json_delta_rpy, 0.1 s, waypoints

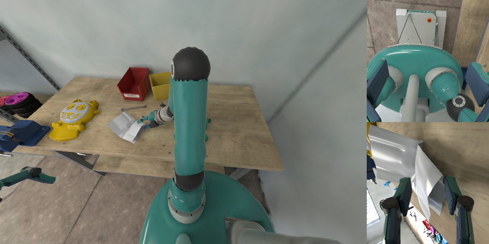R 331 -468 946, 81 -4 -59, -59 3 -81, 43. L 367 -56 1204, 0 0 -100, 0 -100 0, 96. Camera 68 -75 1498, 6 -61 -79, -100 -9 0

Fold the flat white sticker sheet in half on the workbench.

{"right": {"position": {"x": 0.8, "y": 1.5, "z": -1.1}, "rotation": {"roll": -0.3, "pitch": 0.4, "yaw": -0.6}}, "left": {"position": {"x": -0.3, "y": 0.3, "z": 0.0}}}
